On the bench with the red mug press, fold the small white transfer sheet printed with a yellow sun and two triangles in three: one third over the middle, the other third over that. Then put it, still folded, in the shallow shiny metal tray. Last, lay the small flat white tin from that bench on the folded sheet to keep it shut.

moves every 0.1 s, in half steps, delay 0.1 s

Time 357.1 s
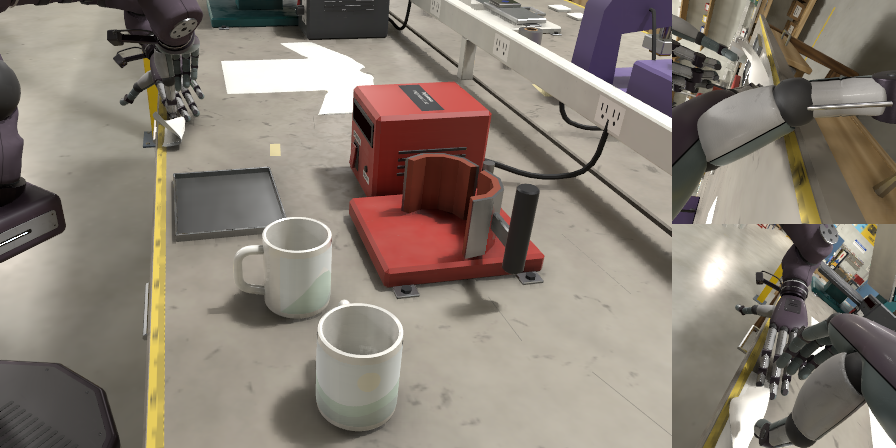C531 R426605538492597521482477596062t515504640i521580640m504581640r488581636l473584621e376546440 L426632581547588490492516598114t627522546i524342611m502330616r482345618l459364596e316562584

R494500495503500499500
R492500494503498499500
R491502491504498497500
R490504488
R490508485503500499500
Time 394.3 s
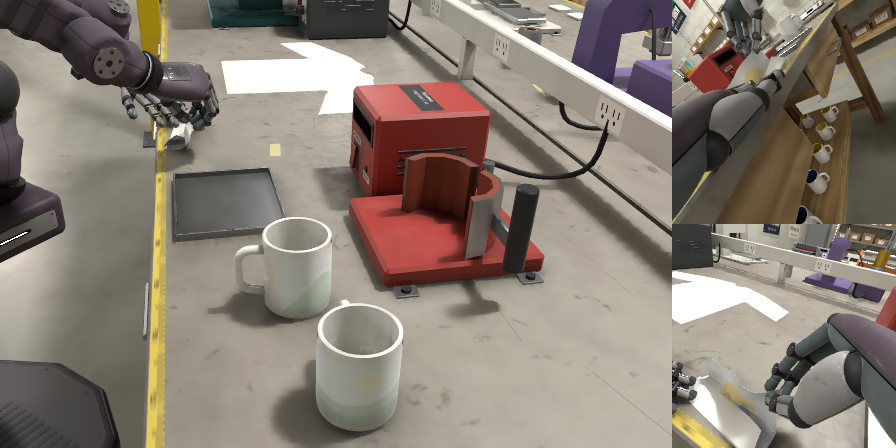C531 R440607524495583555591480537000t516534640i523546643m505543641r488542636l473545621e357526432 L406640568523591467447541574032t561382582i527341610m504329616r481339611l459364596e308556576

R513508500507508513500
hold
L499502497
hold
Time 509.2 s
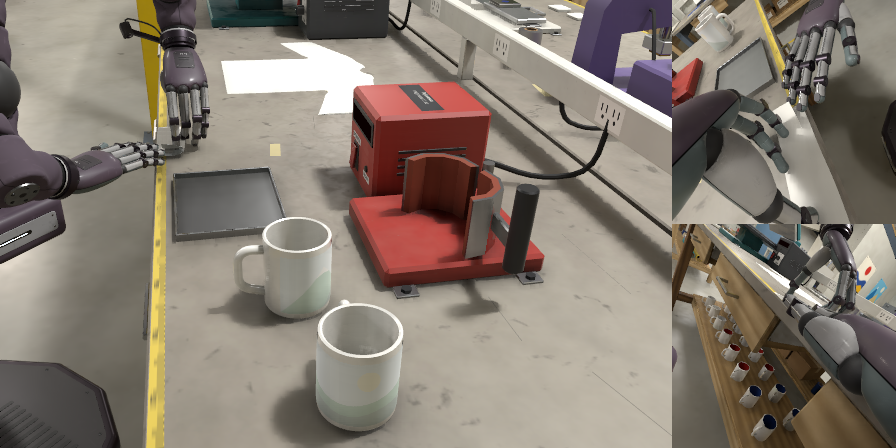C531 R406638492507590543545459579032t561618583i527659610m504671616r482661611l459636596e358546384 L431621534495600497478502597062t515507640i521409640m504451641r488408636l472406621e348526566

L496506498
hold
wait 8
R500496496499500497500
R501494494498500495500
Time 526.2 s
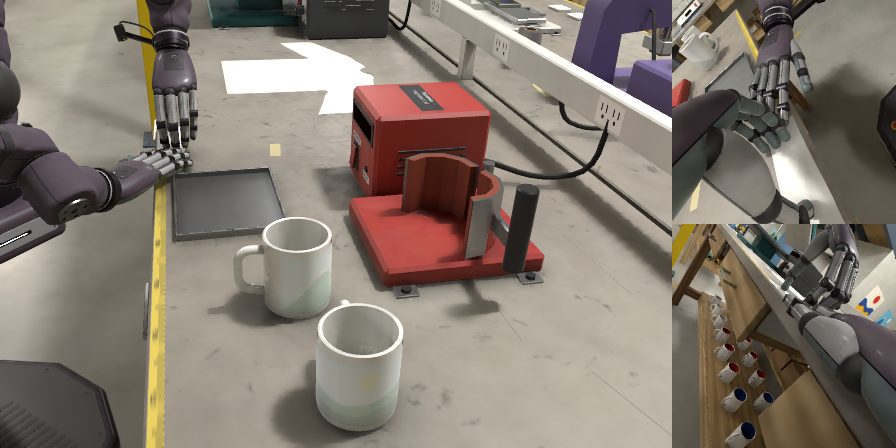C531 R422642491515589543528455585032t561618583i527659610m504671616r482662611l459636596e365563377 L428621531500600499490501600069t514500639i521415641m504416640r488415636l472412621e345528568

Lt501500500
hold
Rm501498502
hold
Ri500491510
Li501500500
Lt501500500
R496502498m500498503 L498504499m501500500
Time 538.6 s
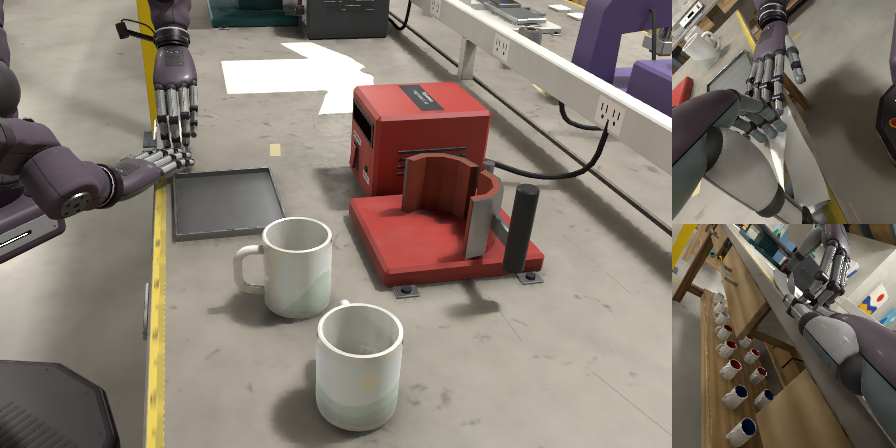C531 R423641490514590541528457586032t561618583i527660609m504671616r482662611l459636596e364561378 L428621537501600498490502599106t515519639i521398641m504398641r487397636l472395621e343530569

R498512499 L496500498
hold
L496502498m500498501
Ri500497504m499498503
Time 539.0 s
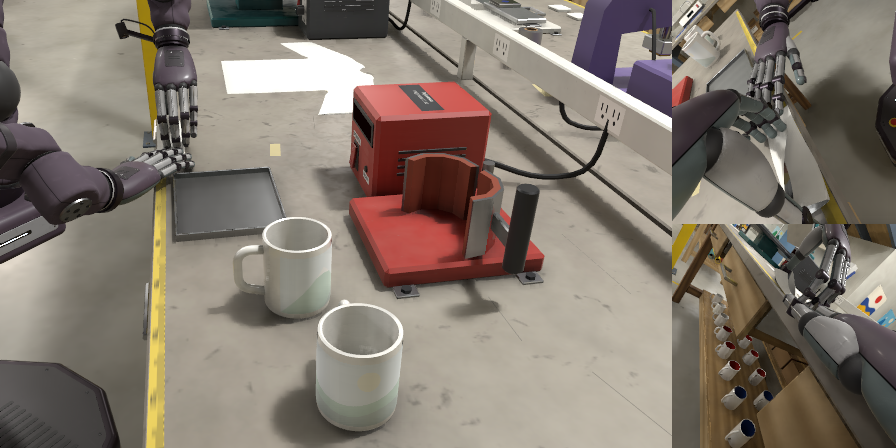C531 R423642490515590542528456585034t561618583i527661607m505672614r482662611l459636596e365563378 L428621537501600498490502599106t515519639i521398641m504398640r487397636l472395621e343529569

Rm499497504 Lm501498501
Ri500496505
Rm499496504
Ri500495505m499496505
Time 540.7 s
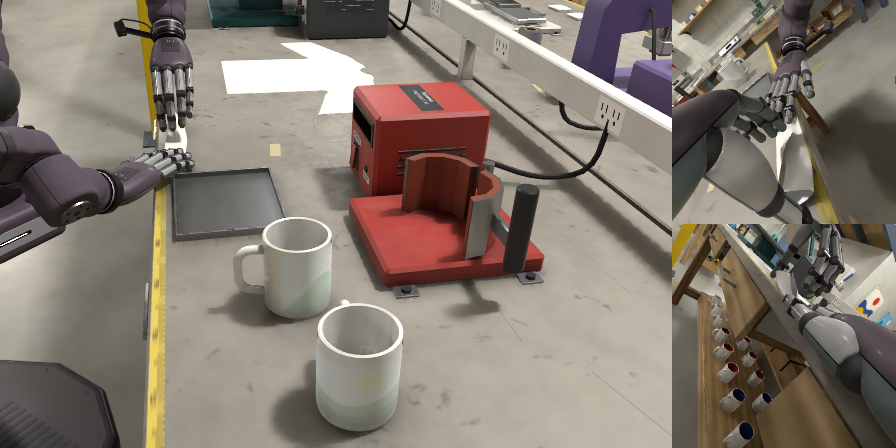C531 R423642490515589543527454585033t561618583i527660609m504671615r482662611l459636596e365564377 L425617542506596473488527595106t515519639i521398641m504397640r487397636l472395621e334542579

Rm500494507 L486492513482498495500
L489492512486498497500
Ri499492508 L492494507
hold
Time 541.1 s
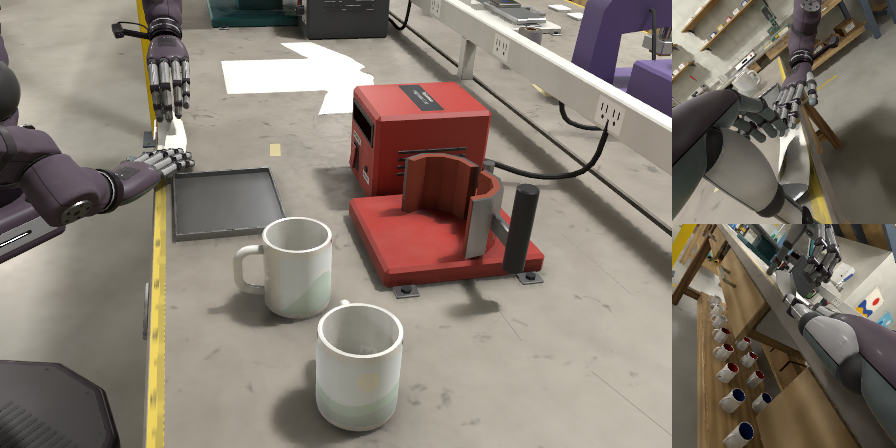C531 R423642490516589543527454585032t561618583i527660609m504671616r482662611l459636596e365564377 L423615544509593464488537592106t515519639i521398641m504397640r487397636l472395621e330546581

Ri500492509m501495506
hold
R496508498
R496508498
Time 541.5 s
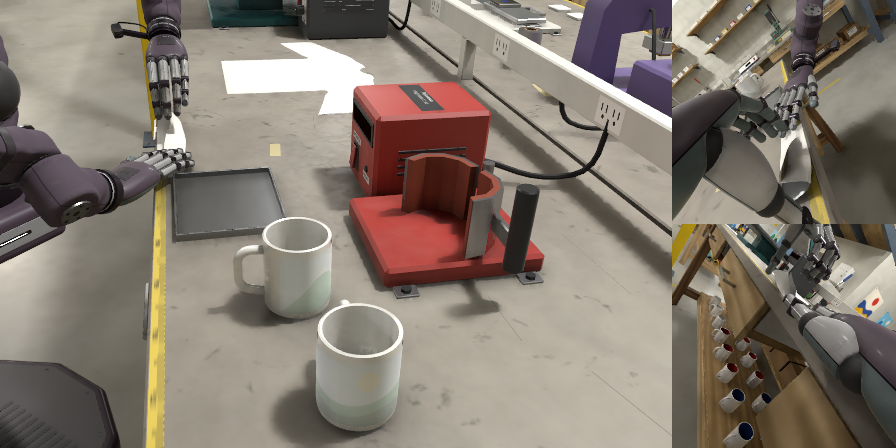C531 R423642490516589543527454584032t561618583i527660610m504671616r482662611l459636596e365564377 L423615544509593463488538592106t515519639i521398641m504397640r487397636l472395621e330547581

Lt500497500i500503500m500504500r500504500l500502500
L497500501498500499500t500488500i500512500m500512500r500513500l500512500
L496502500496500498500t500488500m500512500l500512500
Ri499492508 L493504501492498498500t500489500i500512500m500512500r500512500l500511500
Rm500495505 L490504502488498496500t500489500i500512500m500512500r500512500l500511500
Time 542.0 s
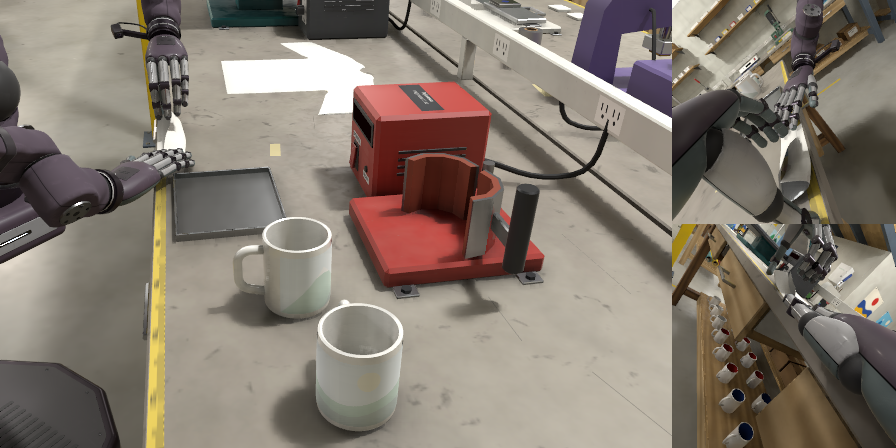C531 R423642490516589543527454584032t561618583i527659610m504671617r482662611l459636596e365564377 L422616544509592462488539591083t515507640i521409641m504409640r487409636l472407621e330548582

L487506502484498496500t500498500i500501500m499500500r500505500l500505500
L487506502484498496500t500489500i500505499m500503499r500505500l500505500
Rm500495505 L487508502484498496500t500497500i500504500m500504500l500503500
L490506502488498496500i500505500m500505500
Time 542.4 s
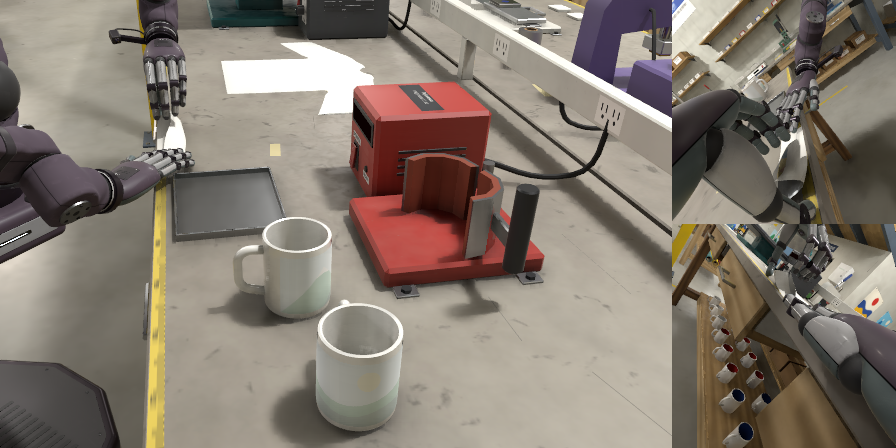C531 R423642490516589543527454584032t561618583i527659610m504670617r482662611l459636596e365564377 L421616545511589456488545589071t515500640i521415641m504414640r487417636l472414621e328551583

R496508498 Lt500501500i500500501m500500501
L496504500496500500500t501491500i500506500m500502500
Ri499493508m500496505 Lt502482498i500511498m500505499
L497502496t502481498i500512498m500507499
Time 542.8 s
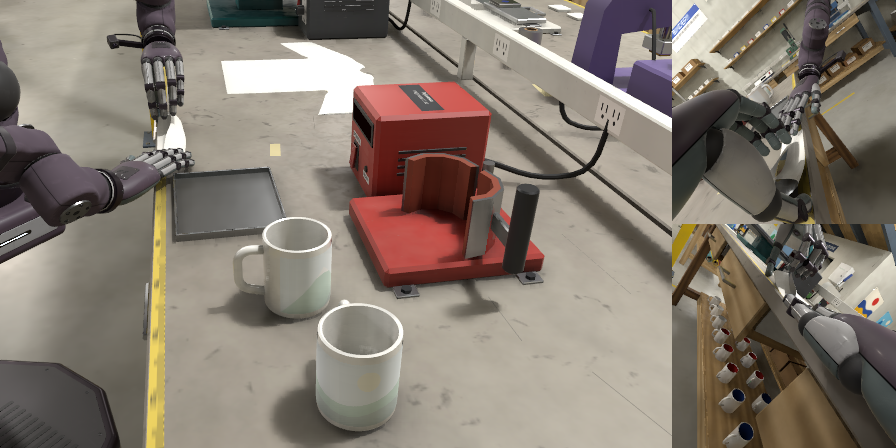C531 R423642490515589543527454584032t561618583i527659610m504670617r482662611l459636596e365564377 L420617545513587452488549586059t514493640i521420641m504418641r487419636l472417621e326554585

Lt500509500i500495500m500500501
Lm500497501
hold
Rm501496504 Lm500499500
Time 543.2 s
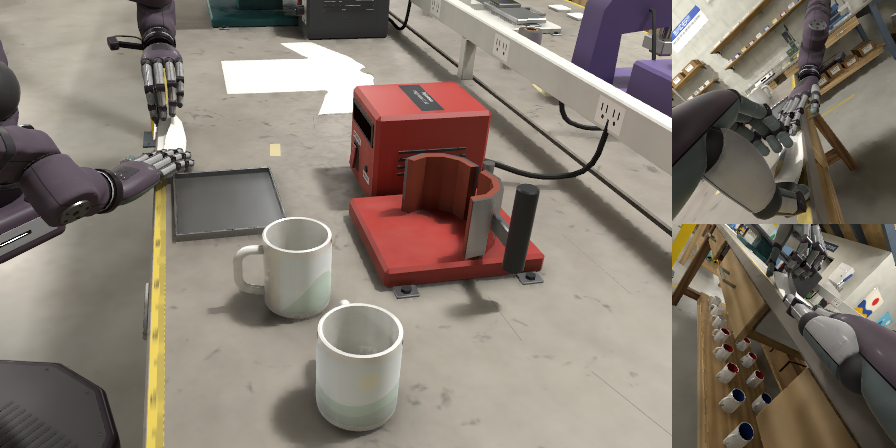C531 R423642490515589543527454584032t561618583i527659610m504670617r482662611l459636596e365564377 L420617545512586451488550586055t516491640i521422640m504421641r487419636l472417621e326555585

Lt499505500
Lt499505500
Ri500492508 Lt499506500
Lt499506500
Lt499507500
L498500499
Rm501496504 L499500497t499507500
L498498495
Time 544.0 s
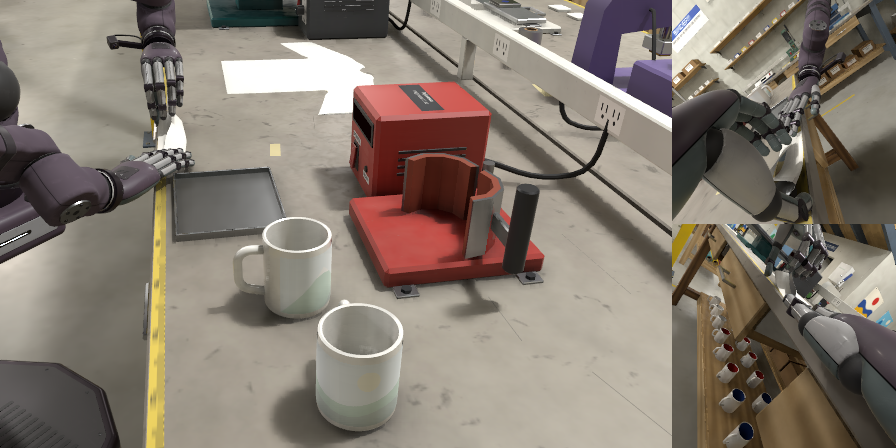C531 R423642490515589543527454584032t561618583i527659610m504670617r482662611l459636596e365564377 L420617545512587451488550586058t515494640i521421640m504420641r487419636l472417621e326554585

L498500490498500499500t500507500
R497508496m501497504 L499500488
L501502485
L500504482498500499500
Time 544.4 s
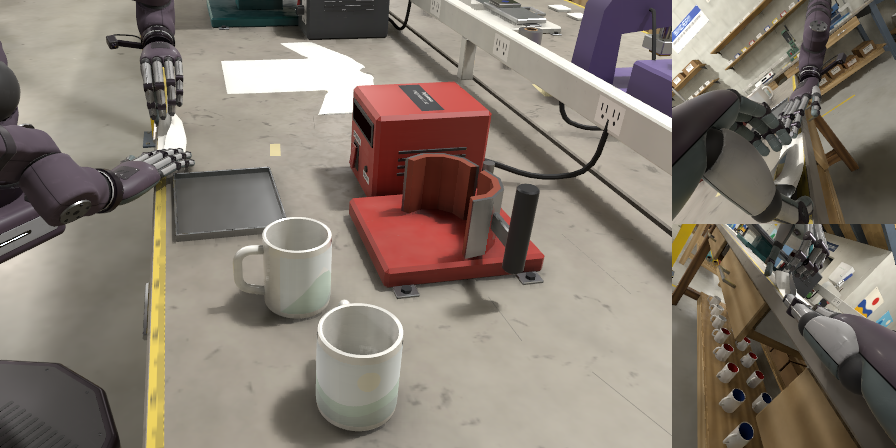C531 R423642490515589543528454584032t561618583i527659610m504671617r482662611l459636596e365564377 L420616543512586451488550586063t514498639i521421640m504420641r487419636l472417621e326554585

Rm501497503 L500504479
L502504479496500498500t501501500
L504504480
L509502482495502497500t501500500
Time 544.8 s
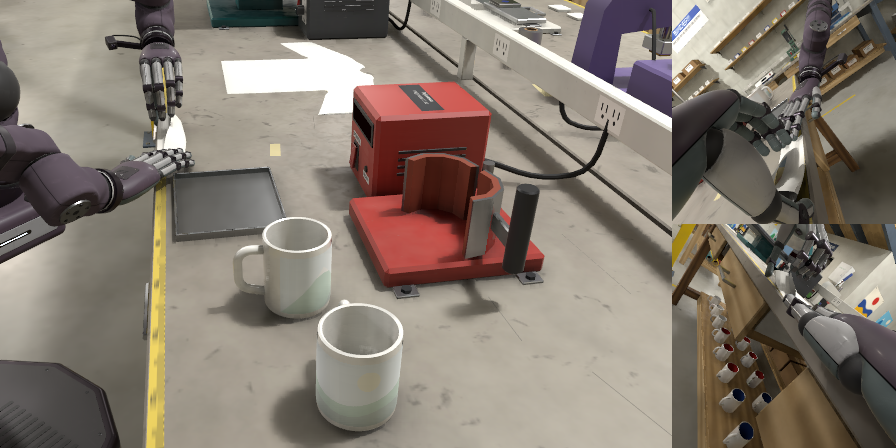C531 R423642490515589543528454585032t561618583i527659610m504671616r482662611l459636596e365564377 L420616541513586451488550586063t515499639i521421640m504420641r487419636l472417621e326554585

L512498486t501499500
L516496490494504499500t500498500
L517494493t500498500
L518492496496504500500t499498500
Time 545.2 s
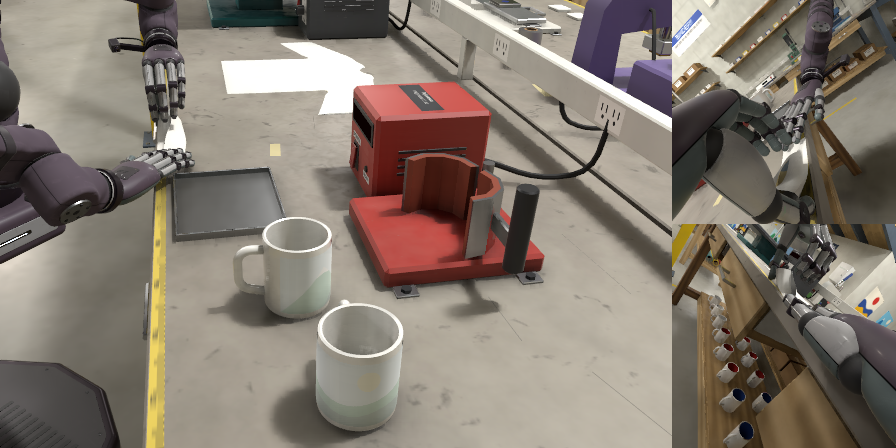C531 R423642490515589543528454585032t561618583i527659610m504671616r482662611l459636596e365564377 L423616539512585449489552585061t516497639i521421640m504420641r487419636l472417621e329555586

L518492496496504498500
L517492498
L513492498
Ri499492508 L510494498498502499500
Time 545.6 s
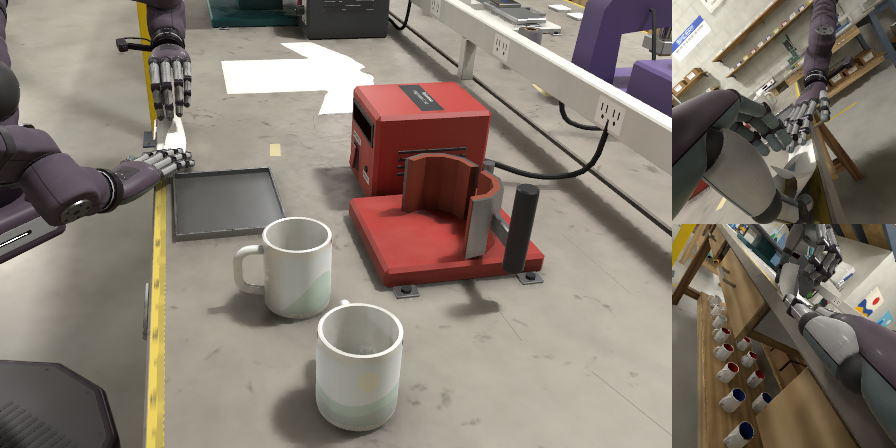C531 R423642490515589543527454585032t561618583i527659610m504671616r482662611l459636596e365564377 L425615539512584447491554584060t515495639i521421640m504420641r487419636l472417621e331556588

L508494497
hold
hold
hold
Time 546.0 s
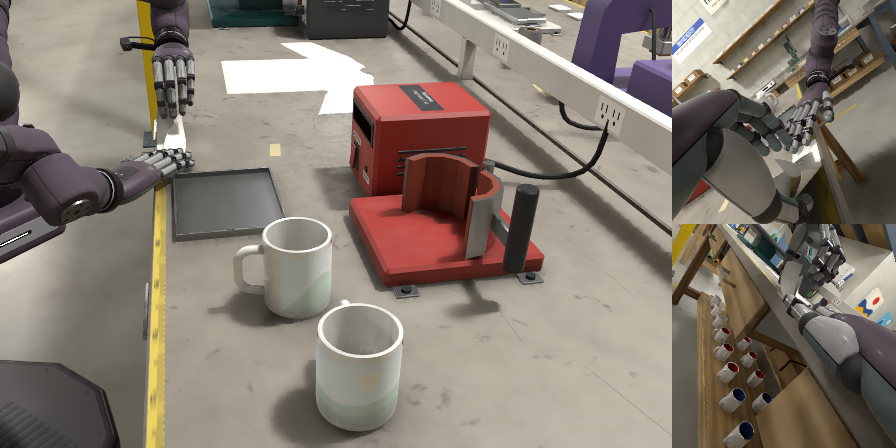C531 R423642490515589543528454585032t561618583i527659610m504671616r482662611l459636596e365564377 L427615539511584447492554584060t515495639i521421640m504420641r487419636l472417621e333556588

L498500499498502499500
L499500497496502498500
L502500496494502499500
L504498493494500499500
L506498489494500499500
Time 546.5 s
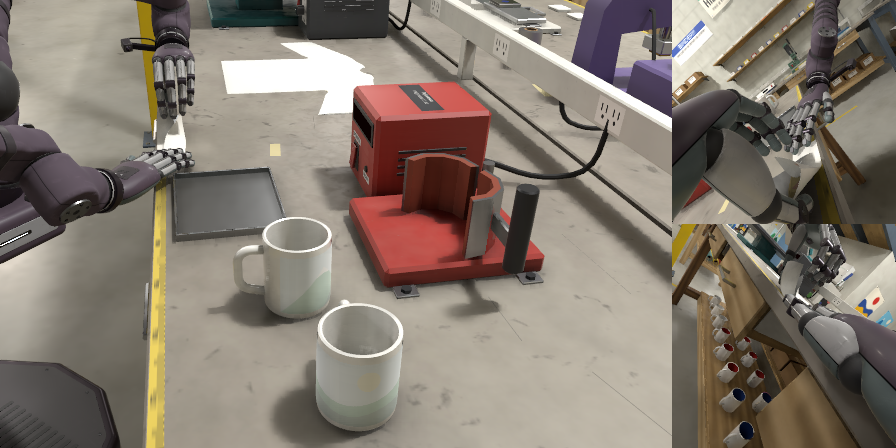C531 R423642490515589543528454585032t561618583i527659610m504671616r482662611l459636596e365564377 L427615539511583445492556583060t515495639i521421640m504420641r487419636l472417621e333557589

L507500488494500499500
Ri498492509 L506500485
L506500485496502498500
L504500484496502498500
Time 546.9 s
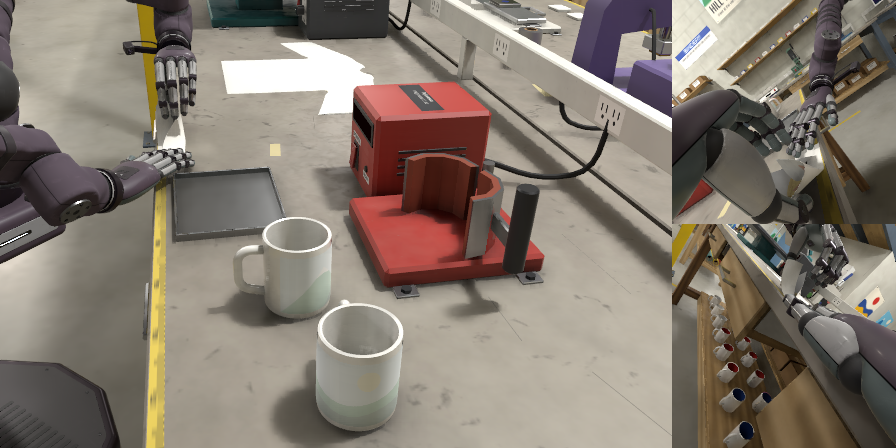C531 R423642490515589543528454585032t561618583i527660610m504671616r482662611l459636596e365564377 L428615537512581443493558581060t515495639i521421640m504420641r487419636l472417621e334559590

L504500484
L503500486
L504498488
L501498489
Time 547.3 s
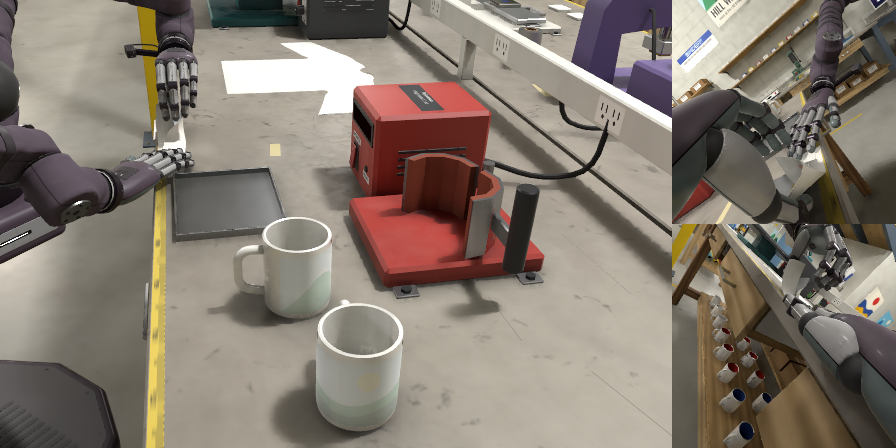C531 R423642490515589543527454585032t561618583i527660610m504671616r482662611l459636596e365564377 L429615534512580441494560580060t515495639i521421640m504420641r487419636l472417621e336560591

L500498491
hold
hold
Ri499491509
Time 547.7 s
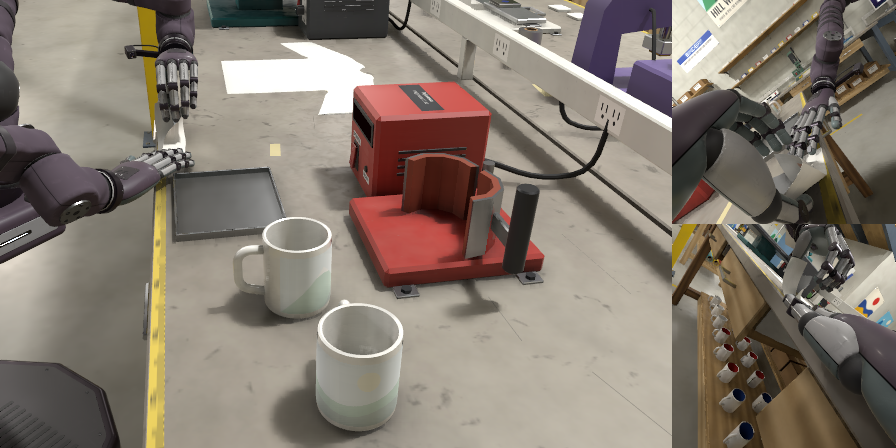C531 R423642490515589543527454585032t561618583i527660610m504671616r482662611l459636596e365564377 L429615533512580441494560580060t515495639i521421640m504420641r487419636l472417621e336560591

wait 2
L500500500
L501500498504498500500
L499502497508498502500
L499502497512498502500
Rm500497503 L497502496516496504500
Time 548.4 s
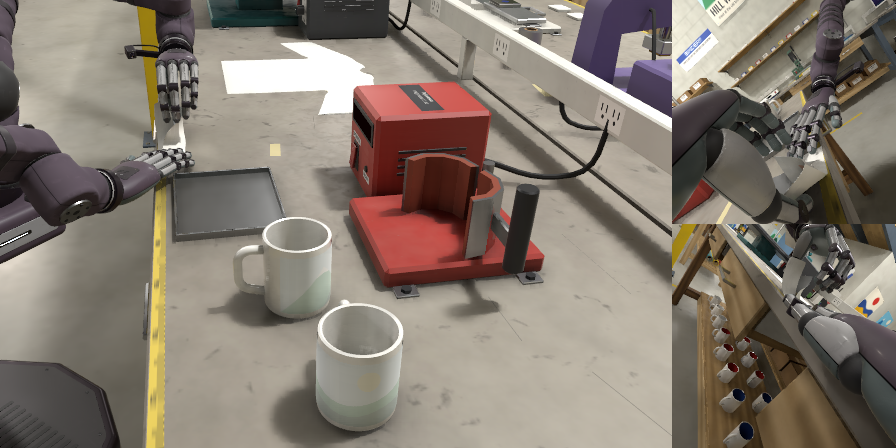C531 R423642490515589543527454585032t561618583i527659610m504670616r482662611l459636596e365564377 L429615533512581443493558581060t515495639i521421640m504420641r487419636l472417621e336558590

L500502496520496504500
L498504495522496505500
L499504493524496506500
Rm501498503 L498506495524494506500
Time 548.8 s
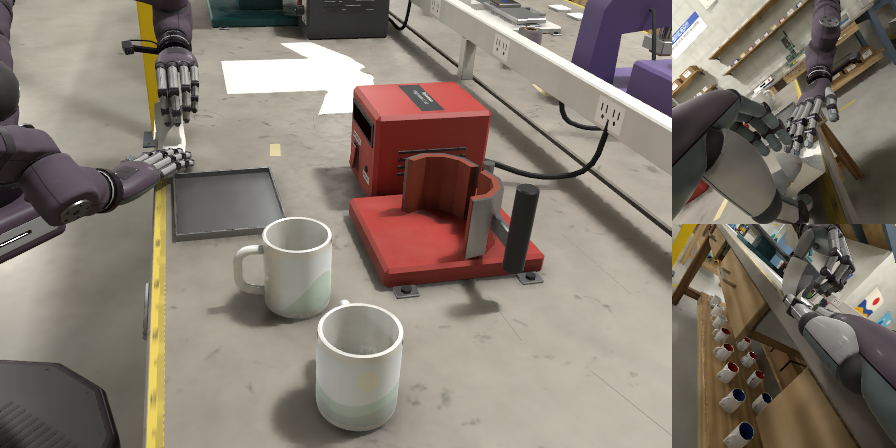C531 R423642490515589543527454585032t561618583i527659610m504670616r482662611l459636596e365564377 L429616533511586451491550586060t515495639i521421640m504420641r487419636l472417621e336553588

L500504496524494506500
L500506496522494505500
L502504496522496505500
L500504496522496505500
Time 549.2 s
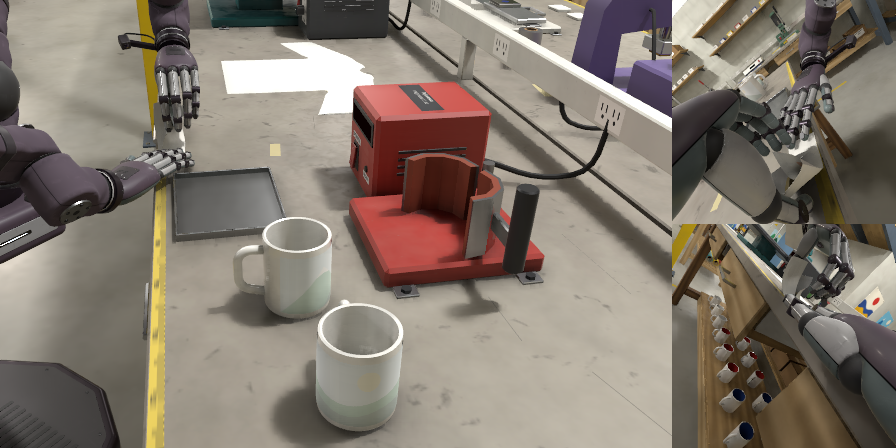C531 R423642490515589543527454585032t561618583i527659610m504671616r482662611l459636596e365564377 L429617533509593463486538592060t515495639i521421640m504420641r487419636l472417621e338544582

L501504494524496506500
L499504493524498506500
L500504496524498506500
L498506495524500506500
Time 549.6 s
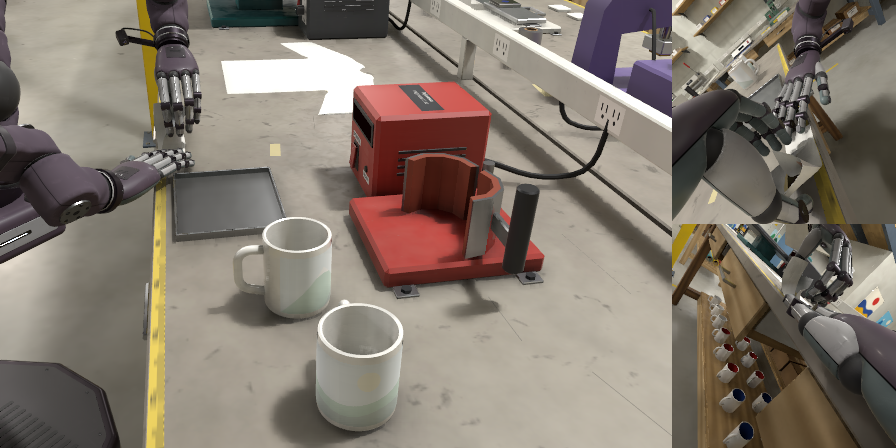C531 R423642490515589543527454585032t561618583i527659610m504671616r482662611l459636596e365564377 L430618533507596474484527595060t515495639i521421640m504420641r487419636l472417621e339539578

L498506495524500506500
Rm500497502 L500506496522500505500
L500506496518500505500
L499504497514500503500
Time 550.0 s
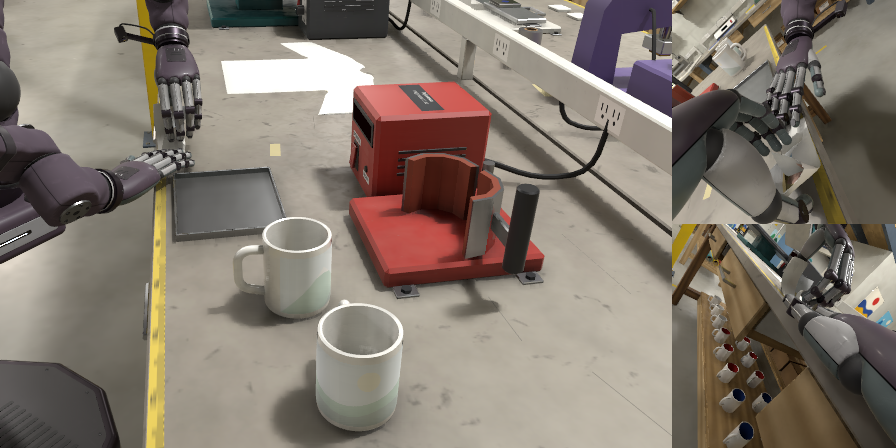C531 R423642490515589543527454585032t561618583i527659610m504670616r482662611l459636596e365564377 L430619533504599487483514598060t515495639i521421640m504420641r487419636l472417621e342532571

L499502497512500504500
Rm500498503
hold
hold
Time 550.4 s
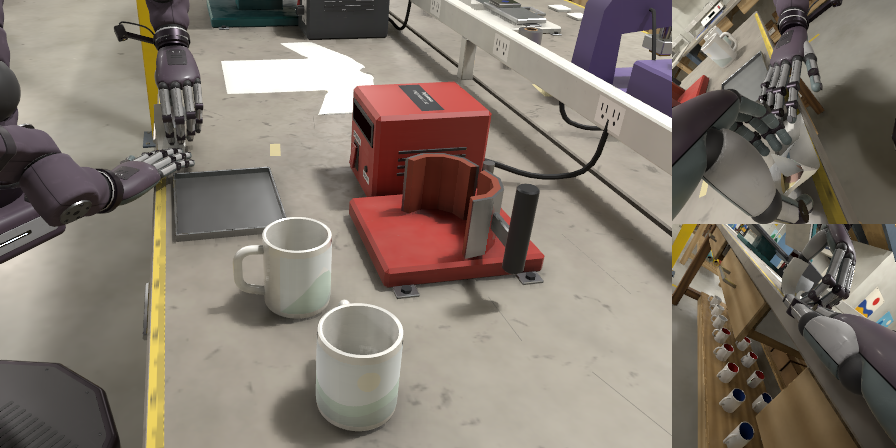C531 R423642490515589543527454585032t561618583i527659610m504670616r482662611l459636596e365564377 L430620533502600493483507598060t515495639i521421640m504420641r487419636l472417621e343530569

hold
L497498501498500499500
L496498503495500497500
L496496507490498497500
Ri500491509 L494494511487496495500
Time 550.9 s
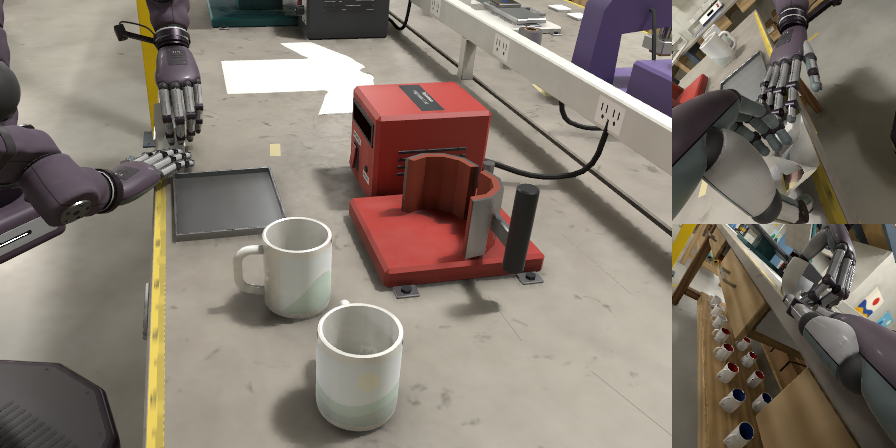C531 R423642490515589543527454585032t561618583i527659610m504671616r482662611l459636596e365564377 L429620533502600492483508598060t515495639i521421640m504420641r487419636l472417621e342530570

L494494515487494495500
L493496517488492496500
L493498517493492496500
L493498517496492498500
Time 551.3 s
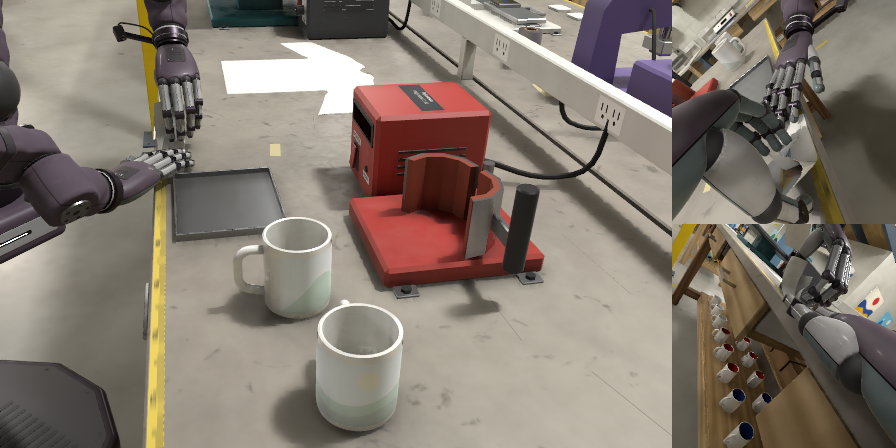C531 R423642490515589543527454585032t561618583i527659610m504670616r482662611l459636596e365564377 L429619535505599486480515597060t515495639i521421640m504420641r487419636l472417621e340533572

L493498514496494498500
L493498512
Rm499498502
L498498504500498500500
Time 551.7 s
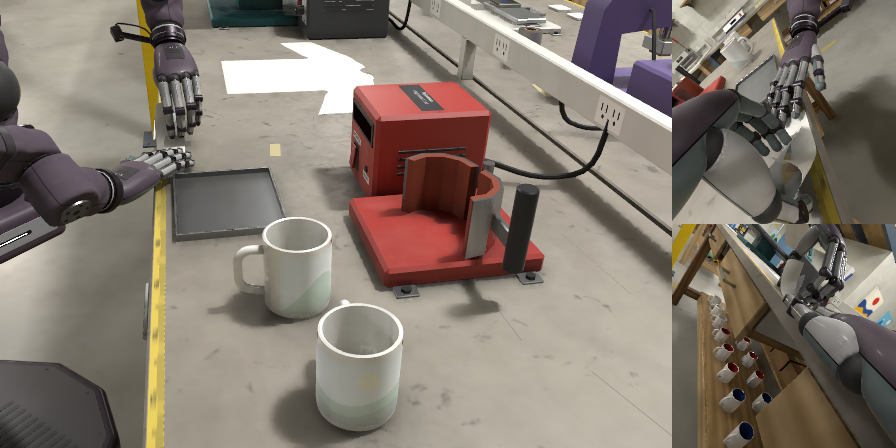C531 R423642490515589543527454585032t561618583i527659610m504670616r482662611l459636596e365564377 L428619537506598483477518596060t515495639i521421640m504420641r487419636l472417621e337535573

hold
L498498499
hold
hold
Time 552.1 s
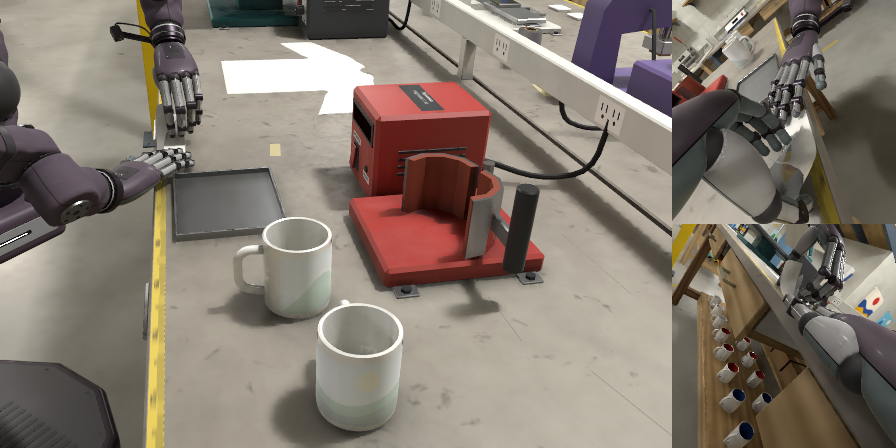C531 R423642490515589543527454585032t561618583i527659610m504670616r482662611l459636596e365564377 L428619538506598484476517596060t515495639i521421640m504420641r487419636l472417621e337534573

hold
L498500499502502501500
L498502499505502503500
Rm499499503 L499504497510504503500
L499504497513504505500
L499504497515506506500
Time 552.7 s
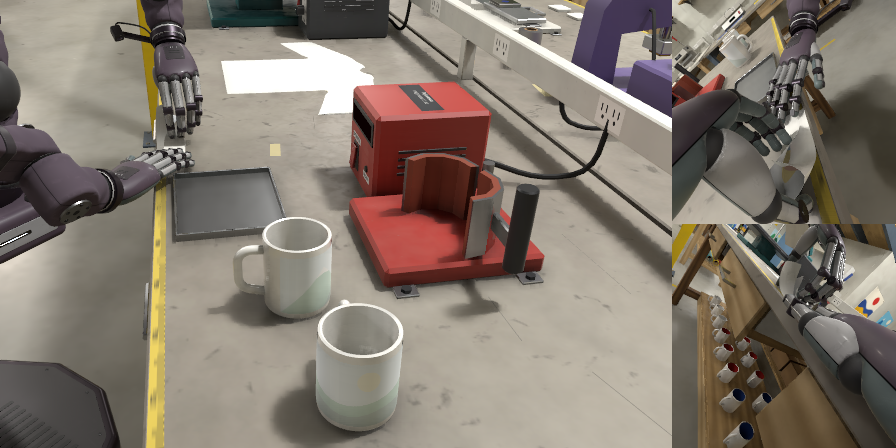C531 R423642490515589543527454585032t561618583i527659610m504671616r482662611l459636596e365564377 L428620538505599486477514596060t515495639i521421640m504420641r487419636l472417621e338533571

L497504496515508506500
Rm500498502 L498504495516508504500
L497504496516510504500
Ri499491510 L497504496514508503500
